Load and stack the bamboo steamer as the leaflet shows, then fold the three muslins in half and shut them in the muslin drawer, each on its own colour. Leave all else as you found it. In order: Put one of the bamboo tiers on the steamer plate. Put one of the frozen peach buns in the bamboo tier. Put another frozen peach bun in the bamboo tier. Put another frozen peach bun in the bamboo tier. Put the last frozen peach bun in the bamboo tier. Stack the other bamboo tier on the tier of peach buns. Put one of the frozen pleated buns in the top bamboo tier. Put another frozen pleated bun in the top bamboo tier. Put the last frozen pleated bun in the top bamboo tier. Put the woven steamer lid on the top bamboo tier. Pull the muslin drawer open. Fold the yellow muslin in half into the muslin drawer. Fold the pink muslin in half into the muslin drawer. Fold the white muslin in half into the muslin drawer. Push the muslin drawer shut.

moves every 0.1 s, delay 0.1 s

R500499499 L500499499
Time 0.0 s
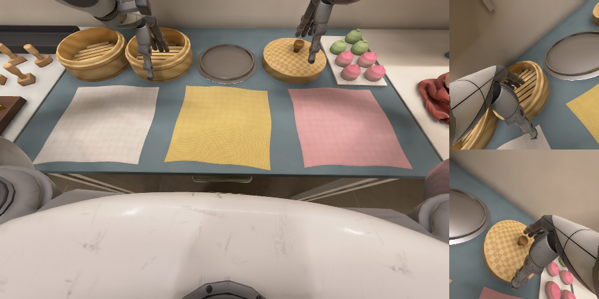C564 R557560359500600500505500600104t509490633i525612635m507613635r489613631e631537302 L454567354500600499494499400104t509510633i525388635m506387635r489387631e368530306 E504564

E499490
E497466
E495431
E492398
E491375
E490368
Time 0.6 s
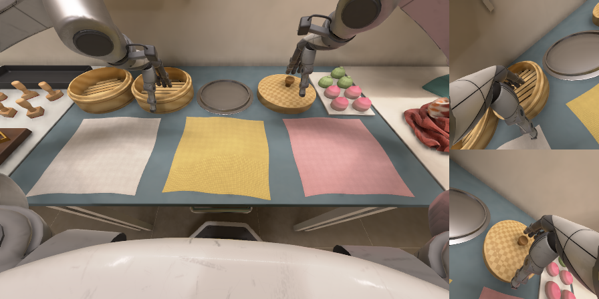C548 R554565356500600500503500600104t509490633i525612635m507613635r489613631e630542300 L451573348500600499496499400104t509510633i525388635m506387635r489387631e367535298 E502548

E491379
E493407
hold
hold
hold
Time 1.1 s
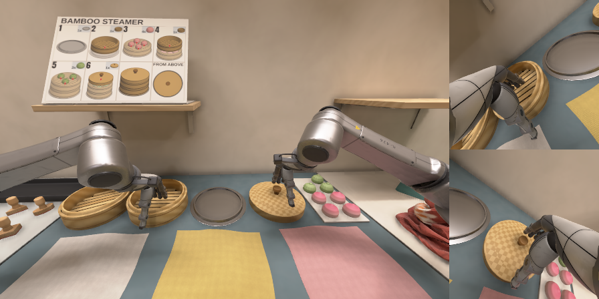C519 R549577354500600500499500600104t509490633i525612635m507613635r489613631e627554301 L446585342500600499500499400104t509510633i525388635m506387635r489387631e364547289 E500519

hold
hold
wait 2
E500504
E500523
E500554
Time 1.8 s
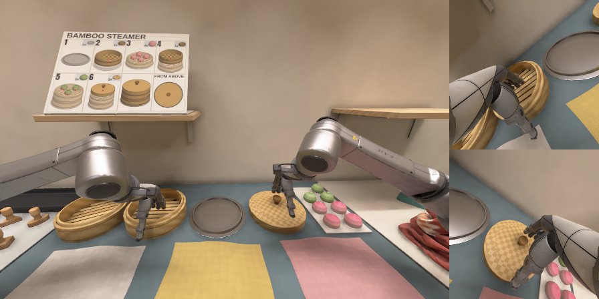C519 R549578354500600500499500600104t509490633i525612635m507613635r489613631e627555302 L446585342500600499500499400104t509510633i525388635m506387635r489387631e364548289 E500518

E500585
E500600
E500592
E500564
hold
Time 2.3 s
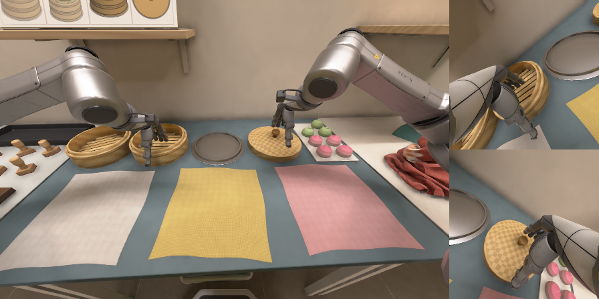C543 R549567357500600499499500600104t509490633i525612635m507613635r489613631e627544304 L446575345500600499500499400104t509510633i525388635m506387635r489387631e364537292 E500543

hold
hold
hold
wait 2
L499500498501500500500t500499500i500501500m500501500r500501500
L498501497502500500500t501495501i500505501m500505500r500505500
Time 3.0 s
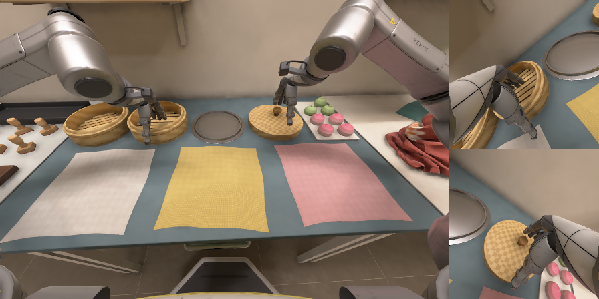C546 R549566357500600499499501600104t509490633i525612635m507613635r489613631e627543305 L446574345500600499500499400104t509510633i525388635m506388635r489387631e364536292 E500546

L496502496504500500500t501492500i500508500m500508500r500508500
L494504495507500500500t502491500i500509500m500510500r500510500
L492505492508500500500t502490500i500509500m500510500r500510500
L491506491509500500500t502490500i500510500m500511500r500511500
L491505492508500500500t502490500i500511500m500511500r500511500
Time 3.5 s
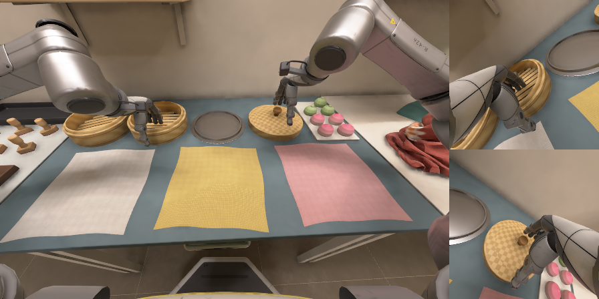C546 R549566357500600499499501600104t509490633i525612635m507613635r489613631e627543305 L443576343500599511500511401077t511495634i525403636m506402635r489402631e359536285 E500546

L493505493507500500500t502490500i500511500m500511500r500511500
L495503495505500500500t502490500i500510500m500510500r500506500
L497502497503500500500t500492500i500504500m500502500r500505500
L499500498502500500500t500501500m500501500r500501500
Lt500501500i500501500m500502500r500503500
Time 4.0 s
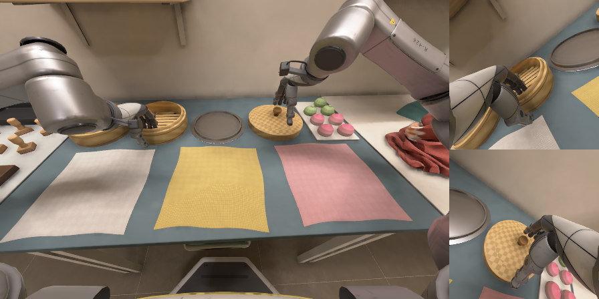C546 R549566357500600499499501600104t509490633i525612635m507613635r489613631e627543305 L440578342500598519500519402053t513483634i525415636m506413635r489413631e357536280 E500546

Lt500497500i500503500m500501500
Lt501485498i500508499m500504499
Lt500498500i500501500m500501500r500501500
Li500498500
hold
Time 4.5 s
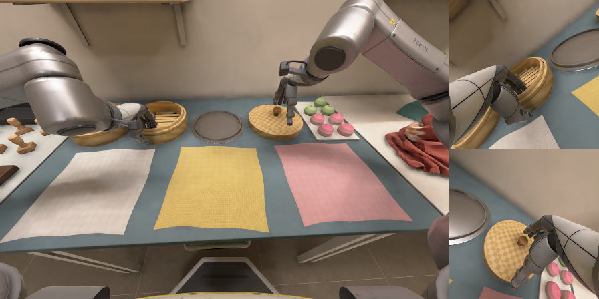C546 R549566357500600499499500600104t509490633i525612635m507613635r489613631e627543305 L440578342500598519500519402046t514479634i525418635m506416635r489415631e356536280 E500546

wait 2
Lt500499500i500502500m500502500r500502500
Lt501496500i500505500m500505500r500505500
Lm500505500r500505500
Lt501496500i500505500m500505500r500505500
Lt501497500i500505500m500505500r500505500
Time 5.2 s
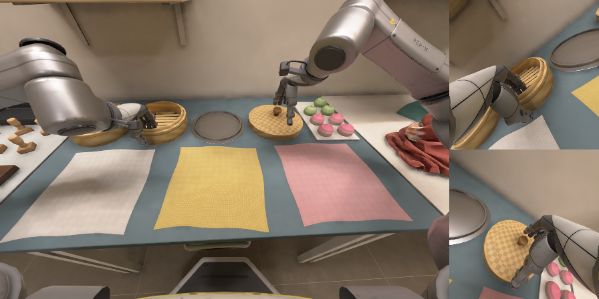C546 R549566357500600500499500600104t509490633i525612635m507613635r489613631e627543305 L440578342500598519500519402042t514478634i525421635m506420635r489420631e357536280 E500546

Lt500497500i500505500m500505500r500505500
Lt500497500i500505500m500505500r500505500
Lt500497500i500505500m500505500r500505500
Lt500497500i500505500m500505500r500505500
Lt501497500i500505500m500505500r500505500
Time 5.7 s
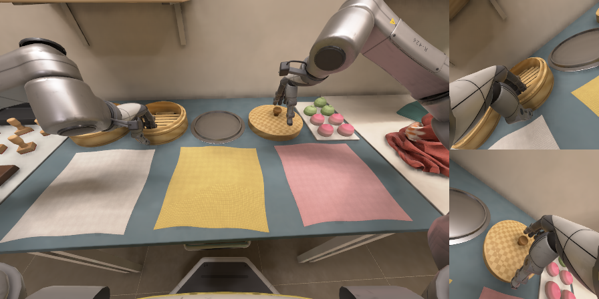C546 R549566357500600500499500600104t509490633i525612635m507613635r489613631e627543305 L440578342500598519500519402030t515474634i525428635m506428635r489428631e357536280 E500546

Lt501496500i500505500m500505500r500505500
L500499498i500505500m500505500r500500499
Lt501496500i500505500m500505500r500499499
Lt501496500i500505500m500505500
Lm500501500
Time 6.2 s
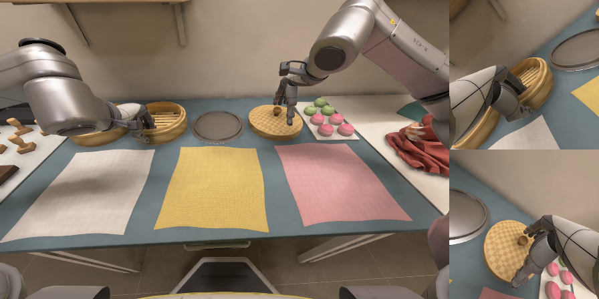C546 R549566357500600499499501600104t509490633i525612635m507613635r489613631e627543305 L440577341500598519500519402016t515468634i525436636m506436636r489430631e356536280 E500546

Lt501496500i500500499m500499499
hold
Lt501491498i499508498m500505499
Lt502481493i498515495m500509497r500502500
Lt503472488i497520492m500511496r500503499
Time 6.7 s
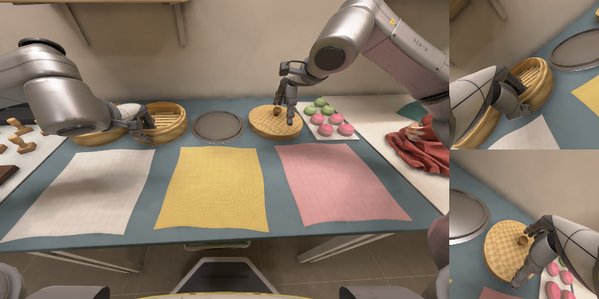C546 R549566357500600500499500600104t509490633i525612635m507613635r489613631e627543305 L440577341500598519500519402011t516465634i525438635m506437635r489430631e356536280 E500546

Lt503472488i497518492r500503499
Lt503472489m499510496r500503499
Lt503472489r500502500
Lt503472488
L501499499t503472488
Lt503472488r500503499
L501496499t503472488i495518492
L501493499t503472488
L501489499t503472488
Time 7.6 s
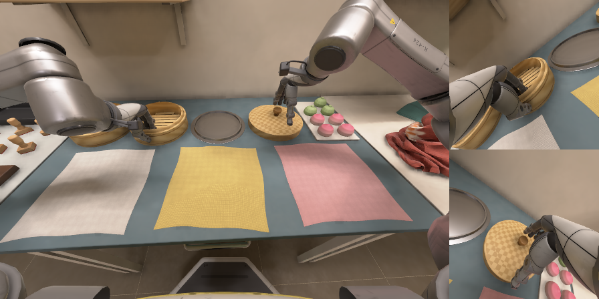C546 R549566357500600499499501600104t509490633i525612635m507613635r489613631e627543305 L441577341500598519500519402009t516464633i525439635m506438636r489432631e357535280 E500546

L501486498t503472489m500510495
L502484498t502473489
L503484499t502473489
L502488500t502473489m499511495
L501492499t502473489
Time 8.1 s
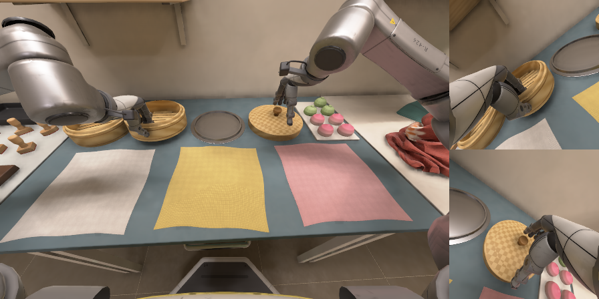C546 R549566357500600500499500600104t509490633i525612635m507613635r489613631e627543305 L441570341500598519500519402009t516463633i524439636m507438636r489432631e358533281 E500546

Lt502473489
Lt502473489
Lt502473489m499511494
Lt502473489
L501498499t502473489i498519492
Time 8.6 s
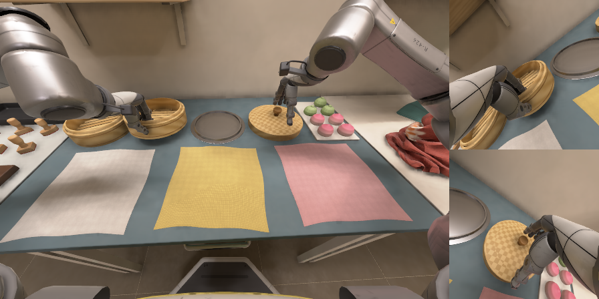C546 R549566357500600500499500600104t509490633i525612635m507613635r489613631e627543305 L441569341500598519500519402009t516464633i524439636m506438636r489432631e358533281 E500546

L504498499501500500500t502473489
L509497499t502473489
L517497500502500500500t502473489
L525496500t502473489
L533496501502500500500t502473489
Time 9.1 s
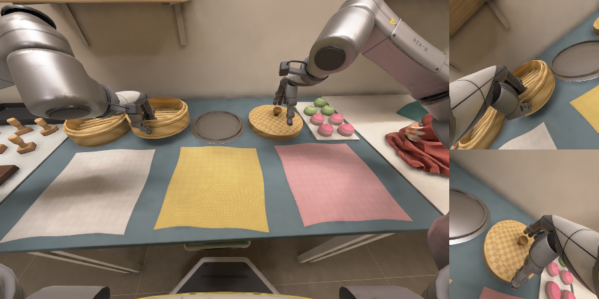C546 R549566357500600500499500600104t509490633i525612635m507613635r489613631e627543305 L445569341500598519500519402009t516464633i526439636m506438636r489432631e360533286 E500546

L537495503502500500500t502473489
L538495503503500500500t502473489
L538496502t501473489
L538497502503500500500t501473489
L539499502t501473489e539491532
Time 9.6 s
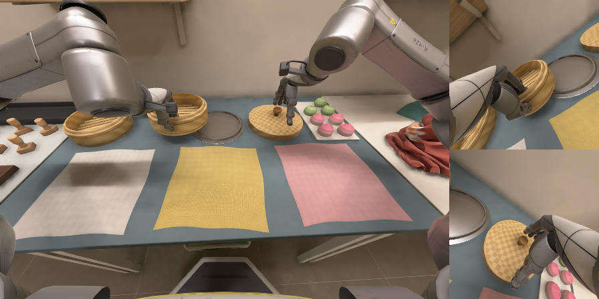C546 R549566357500600499499501600104t509490633i525612635m507613635r489613631e627543305 L463567343500598522500522402009t516464633i526439636m506438636r489432631e376534306 E500546

L538502501502500500500t501473489e538483526
L537504499503500500500t501473489e538476521
L536506498t501473489e538475518
L536508498503501500500t501473489e539481517
L533507499t501473489m500512494e537485514
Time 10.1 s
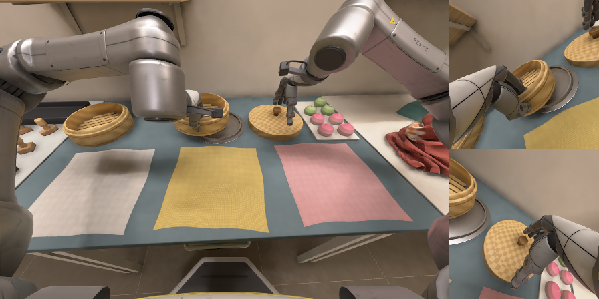C546 R549566357500600499499501600104t509490633i525612635m507613635r489613631e627543305 L482569344500597525501525403009t516464633i526439636m506438636r489432631e396525319 E500546

L529506499502500500500t501473489e533488512
L520503499t501473489e524493508
L513501499t501473489e514497505
L505500499t501473489
Lt501473489
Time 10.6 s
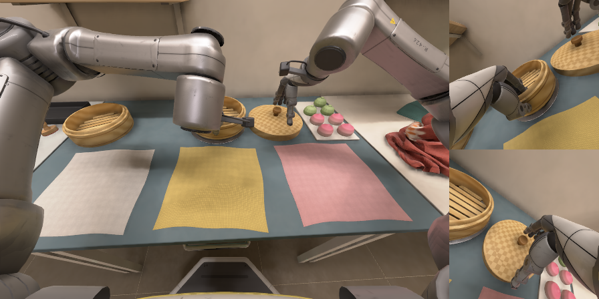C546 R549566357500600499499501600104t509490633i525612635m507613635r489613631e626543305 L495572344499596527500527404009t516464633i526439636m508438636r489432631e412519325 E500546

Lt501473489
Lt501473489
Lt502473489
Lt502473489
Lt502473489
L498498499t502473489m498512493
Lt502473489
Lt502473489
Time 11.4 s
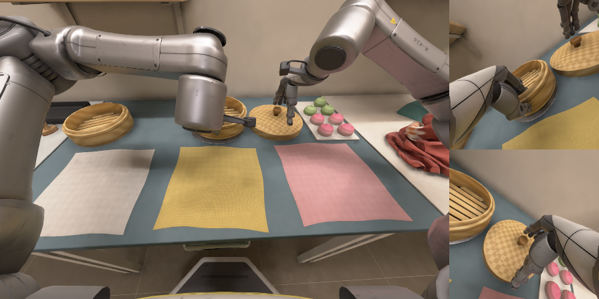C546 R549566357500600499499501600104t509490633i525612635m507613635r489613631e626543305 L495572344499596527500527404009t516464633i526439636m507439635r489432631e412519325 E500546

Lt502473489
Lt502473489
Lt502473489
L499500499t502473489
L498501499500500499500t502473489
L497502498t502473489
L497503498499500499500t502473489
L498504498t502473489
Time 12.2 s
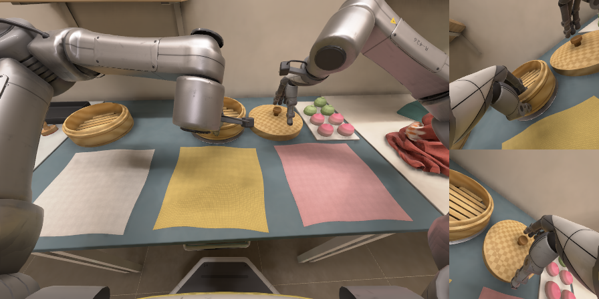C546 R549566357500600499499501600104t509490633i525612635m507613635r489613631e627543305 L494573344500596527500527404009t516464633i526439636m507439635r489432631e411520325 E500546

L499505498t502473489
L500505498t502473489
L499504499t502473489
L499502499t502473489
Lt502473489
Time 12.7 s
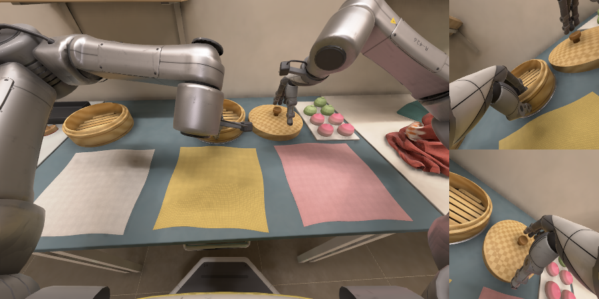C546 R549566357500600499499501600104t509490633i525612635m507613635r489613631e626543305 L494576343501597526500526403009t516464633i526439636m507439635r489432631e410522325 E500546

Lt502473489
Lt502473489
Lt502473489
Lt502473489
Lt501486496i498509497m500506497r500501500
Lt500499500i500501500m500501500r500501500
Lt500501500i500499500m500499500r500499500
hold
Lt500500499i500499499m500499499r500498500
L499500499t500500499
Lt499504500i500495500m500495500r500495500
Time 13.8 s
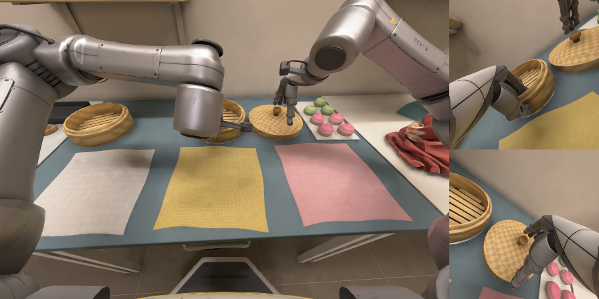C546 R549566357500600500499500600104t509490633i525612635m507613635r489613631e626543305 L494576343501597526500526403014t516466634i526437636m507437635r489431631e411522325 E500546

Lt499509501i499488500m500490500r500492500
Lt498511501i500486500m500488500r500489500
Lt498511500i499488500m500488500r500488500
Lt498510500i499490500m500489500r500488500
Lt499509500i499492500m500490500r500490500
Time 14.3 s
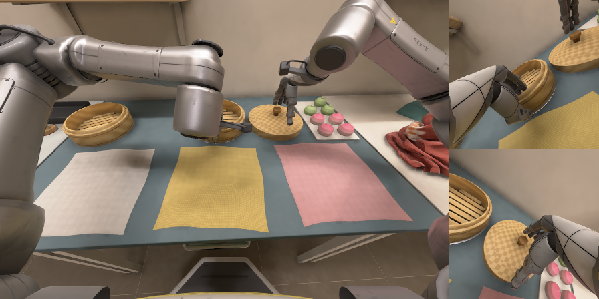C546 R549566357500600500499500600104t509490633i525612635m507613635r489613631e627543305 L494576343501597526500526403042t514479634i525421636m507422635r489416631e410522325 E500546

Lt499505500r500495500
Lt500501500r500499500
Li500499500r500501500
Lr500502500
Lr500503500
Lr500503500
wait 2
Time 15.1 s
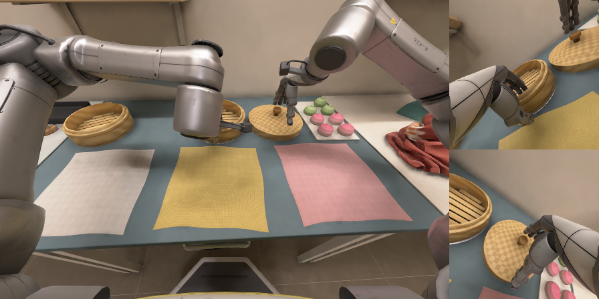C546 R549566357500600500499500600104t509490633i525612635m507613635r489613631e627543305 L494576343501597526500526403055t513485634i525414635m507413635r489413631e410522325 E500546

hold
Rr500491501
Rr499460495
Ri501500500r500434467
Rr500446446
Rr502475453
Rr501497474
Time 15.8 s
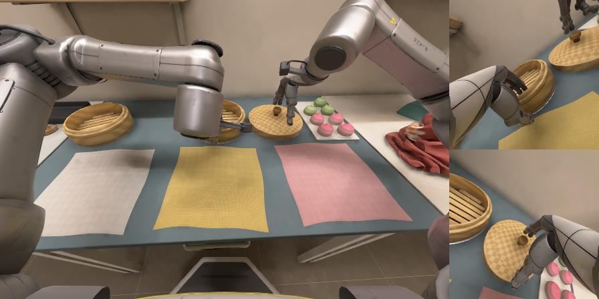C546 R549566357500600500499500600104t509490633i526612635m507613635r488544588e627543305 L494576343501597526500526403055t513485634i525414635m507413635r489413631e410522325 E500546

Rr501500491
Rr500500495
R500499499t501505501i500496501m500497500 L499495498
R501499499500502500500t501509501i500493501m500493500 L499489498
R504498498500504500500t502511500i500490500m500490500 L498480498
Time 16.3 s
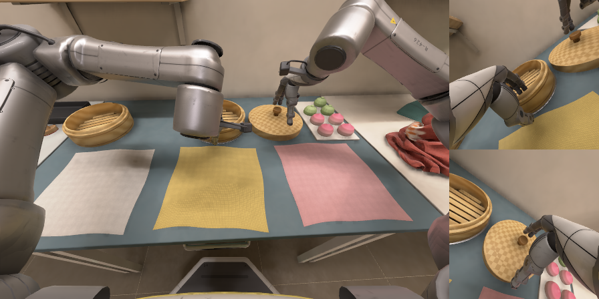C546 R549566357500600499499501600101t509493634i526609636m507611635r489543571e627543305 L494575343501597526500526403055t513485634i525414635m507413635r489413631e410521325 E500546

R507497498500506500500t502510500i500490499m500489500 L497472499
R510497498500508500500t502509500i500491499m500490500 L487469499500499500500
R512497498500509500500t501505500i500496500m500490500 L470472500499496500500
R512498498500510499500t501505500i500495500m500495500 L455481499499494499500
R513499497500511499500t500501500i500498500m501500500e506489493 L447490499499492500500
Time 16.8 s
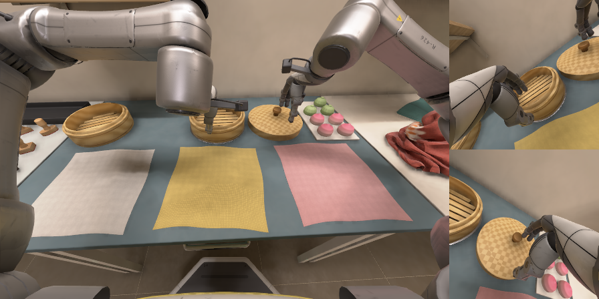C546 R553566357499600499511501599073t511507634i526596635m506596635r489543571e628542303 L488563343500597526503526403055t513485634i525414635m507413635r489413631e403515320 E500546

R514499497500511499500t500508500i500494500m500497500r500500499e507484491 L445497498499491500500
R517498497500511500500t500501500i500498500m500498500r501500500e507485490 L446500499499491500500
R517498498500511500500t500504500i500497500m500497500r501500500e507486490 L447501498499491500500
R518499498500510500500t500498500i500501500r500500501e506488490 L446501498499491501500
R518499497500510499500 L446500497499490501500
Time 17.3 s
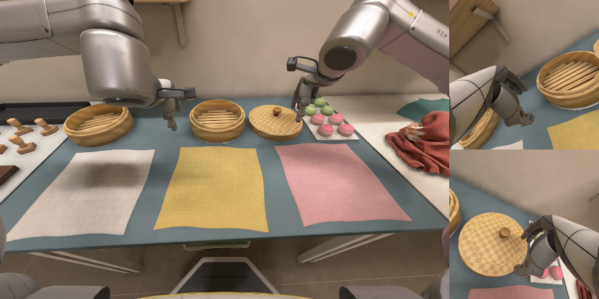C546 R562566356499600500531501595063t512512634i526591635m507592635r490543571e632534297 L458562343497597524518524405055t513485634i525414635m507413635r489413631e376515300 E500546

R519498496500511499500i500501500 L447501496499490501500
R519499495500511500500e506489489 L447502496499490500500
R519499496500511500500m500501500e506486488 L446502497499491500500
R519498496500510500500 L446501497499491500500
R520499495500510499500 L448500497499491501500
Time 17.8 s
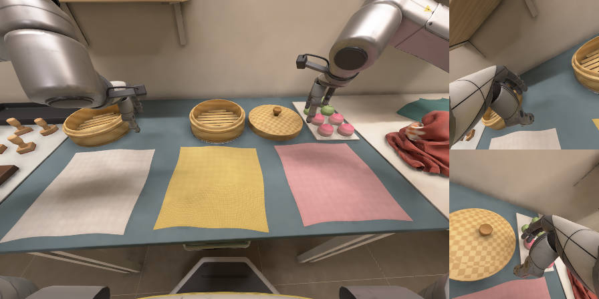C546 R572565354499600500549501587065t512510634i526592635m507592635r489543572e636529292 L431562342493597521534522409055t513485634i525414635m507413635r489413631e359517276 E500546

R523500495500511499500 L451501497499490501500
R526501495500511500500 L453502498499490501500
R527504495500511500500 L453508499500493500500
R526506495500511500500 L453517498500496500500
R520508496500509499500 L463525498
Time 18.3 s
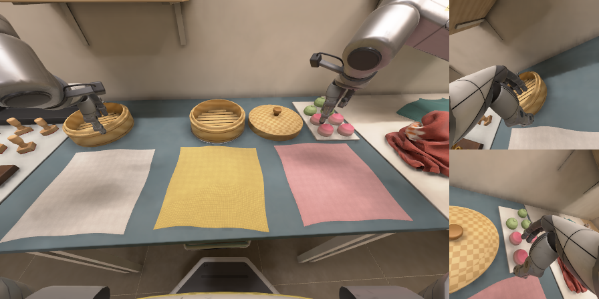C546 R583566353499600500563501578065t512510634i526592635m507592635r489543572e639528286 L408564341490598518546521414055t513485634i525414635m507413635r489413631e353518258 E500546

R513511498500506499500 L481528500
R508513499500503500500 L497524502
R505512499500502500500 L503517502
R503507498 L502509500
R501502498
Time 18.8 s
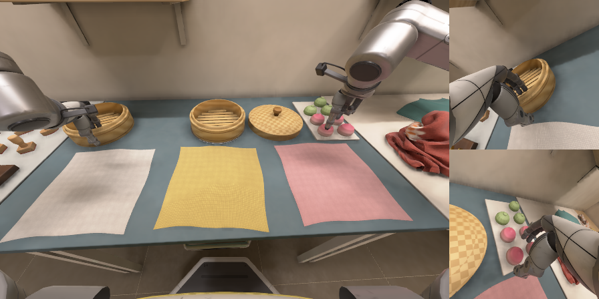C546 R589572352499600500570501571065t512510634i526592635m507592635r489543572e642530283 L398576342490598518547521414055t513485634i525414635m507413635r489413631e351519251 E500546

hold
L501499499
hold
hold
hold
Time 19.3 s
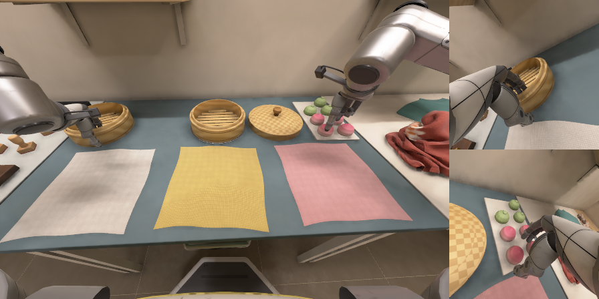C546 R590572352500600500570500571065t512510634i526592635m507592635r489543572e642530283 L399577342490598518547521414055t513485634i525414635m507413635r489413631e351520252 E500546

hold
R500498498
hold
R500499499
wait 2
R500501499
R500504499
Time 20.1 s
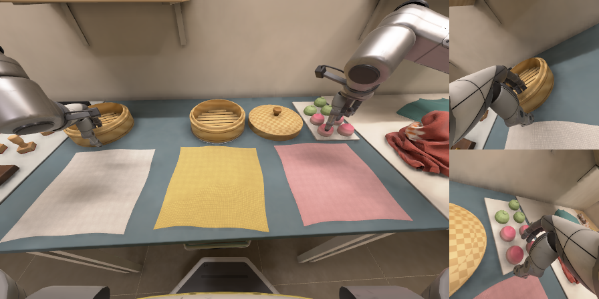C546 R590572351500600500570500571065t512510634i526592635m507592635r489543572e642530283 L399577342490598518547521414055t513485634i525414635m507413635r489413631e351520252 E500546

R501509499
R501513499
R500514499
R500513499
R500510498
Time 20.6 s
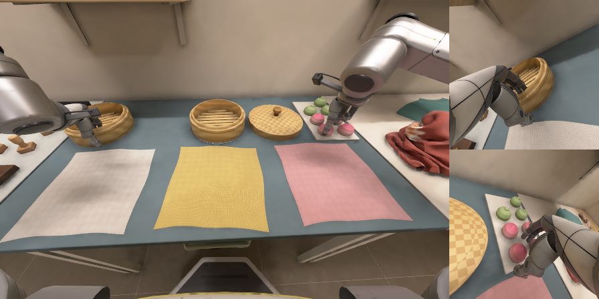C546 R590577351500600500570500571065t512510634i526592635m507592635r489543572e642532283 L399577342490598518547521414055t513485634i525414635m507413635r489413631e351520252 E500546

R500507498
hold
hold
hold
Rt501503500i500496500m500496500
Rt501505500i500495500m500495500
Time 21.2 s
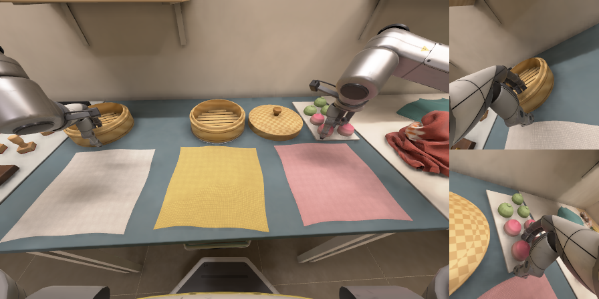C546 R589580351500600500570500571065t512510634i526592635m507592635r489543572e642533283 L399577342490598518547521414055t513485634i525414635m507413635r489413631e351520252 E500546

Ri500495500m500495500
Rt501504500i500495500m500495500
Rt501504500i500495500m500495500
Rt501504500i500495500m500495500
Rt501504500i500495500m500495500
